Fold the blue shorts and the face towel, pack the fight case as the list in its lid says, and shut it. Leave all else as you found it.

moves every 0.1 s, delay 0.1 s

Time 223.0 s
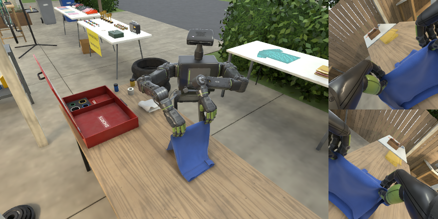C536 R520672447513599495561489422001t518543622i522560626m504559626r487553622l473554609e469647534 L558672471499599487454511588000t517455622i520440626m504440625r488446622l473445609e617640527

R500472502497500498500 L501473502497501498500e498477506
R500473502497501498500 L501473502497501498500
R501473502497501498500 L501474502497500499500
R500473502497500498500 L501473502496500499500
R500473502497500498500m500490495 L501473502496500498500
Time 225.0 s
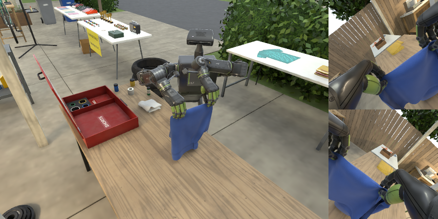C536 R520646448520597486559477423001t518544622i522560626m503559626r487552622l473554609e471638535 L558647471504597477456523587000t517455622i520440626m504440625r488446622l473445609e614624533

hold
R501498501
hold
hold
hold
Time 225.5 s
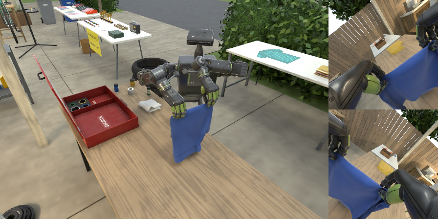C536 R520646448520597486559477423001t518544622i522560626m503559626r487552622l473554609e471638535 L558647471504597477456523587000t517455622i520440626m504440625r488446622l473445609e614624533

hold
hold
hold
hold
hold
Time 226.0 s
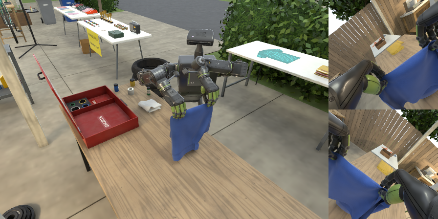C536 R520646448520597486559477423001t518544622i522560626m503559626r487552622l473554609e471638535 L558647471504597477456523587000t517455622i520440626m504440625r488446622l473445609e614624533

hold
hold
hold
hold
hold
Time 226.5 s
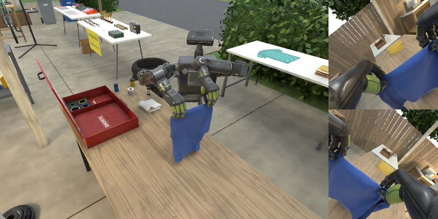C536 R520646448520597486559477423001t518544622i522560626m503559626r487552622l473554609e471638535 L558647471504597477456523587000t517455622i520440626m504440625r488446622l473445609e614624533

hold
hold
hold
hold
hold
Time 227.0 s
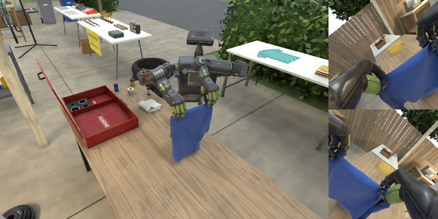C536 R520646448520597486559477423001t518544622i522560626m503559626r487552622l473554609e471638535 L558647471504597477456523587000t517455622i520440626m504440625r488446622l473445609e614624533

hold
hold
hold
hold
hold
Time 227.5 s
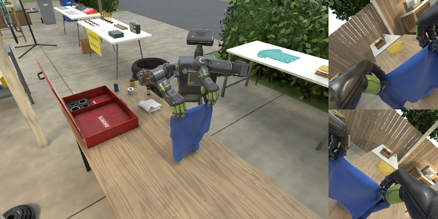C536 R520646448520597486559477423001t518544622i522560626m503559626r487552622l473554609e471638535 L558647471504597477456523587000t517455622i520440626m504440625r488446622l473445609e614624533

hold
hold
hold
hold
hold
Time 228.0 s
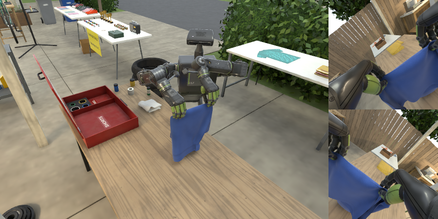C536 R520646448520597486559477423001t518544622i522560626m503559626r487552622l473554609e471638535 L558647471504597477456523587000t517455622i520440626m504440625r488446622l473445609e614624533

hold
hold
hold
hold
hold
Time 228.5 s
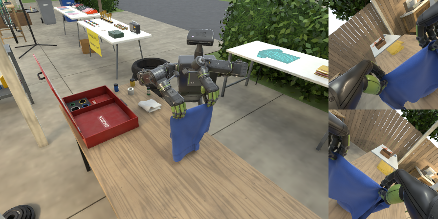C536 R520646448520597486559477423001t518544622i522560626m503559626r487552622l473554609e471638535 L558647471504597477456523587000t517455622i520440626m504440625r488446622l473445609e614624533

hold
hold
hold
hold
hold
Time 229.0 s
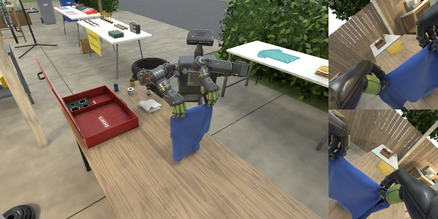C536 R520646448520597486559477423001t518544622i522560626m503559626r487552622l473554609e471638535 L558647471504597477456523587000t517455622i520440626m504440625r488446622l473445609e614624533

hold
hold
R501496502499501500500 L502496501499500500500
R501493503498502499500 L502493501498501500500
R501488505498502499500 L503488502497502499500
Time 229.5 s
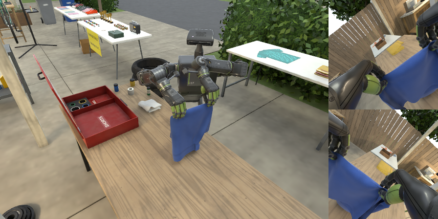C536 R520645448520597484558476422001t518544622i522560626m503559626r487552622l473554609e470638536 L558646471504597475457524587000t517455622i520440626m504440625r488446622l473445609e614623533

R501484506497503498500 L504485502496503499500
R501481506496504497500 L504481501496504498500
R501479507495504497500e492493507 L504479501495504498500t502479489
R501478507495505498500 L504478501495504498500
R501477507496505498500 L505478501495504498500
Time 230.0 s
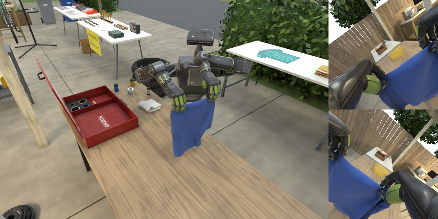C536 R520636450523594476551468420001t518544622i522560626m503559626r487552622l473554609e466635539 L559636471506594468464532587000t517455621i520440626m504440625r488446622l473445609e617619535

R501477507496505497500 L505478501495504499500
R501478507495504497500 L505479501495505499500
R501481506495504497500 L505481501495504498500
R501484506497504498500 L504484501496503498500
R501488504498503499500 L503487501497502499500
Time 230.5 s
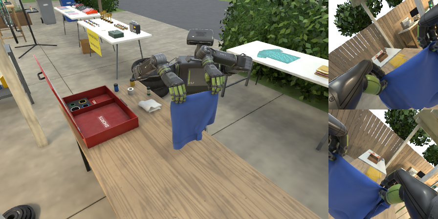C536 R520626453525591467543459419001t517544622i522560626m503559626r487552622l473554609e464633542 L561626470506591459472541587000t517455621i520440626m504440625r488446622l473445609e620616537

R501491503498501499500 L503491501498502500500
L502495501
R501497502
hold
hold
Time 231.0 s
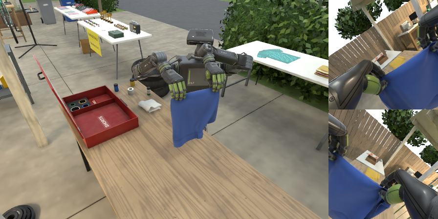C536 R520624453525590466541458419001t517544622i522560626m503559626r487552622l473554609e464632542 L561624470506590458473542587000t517455621i520440626m504440625r488446622l473445609e620615537

hold
hold
L502499502
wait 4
B500499498
B501498491
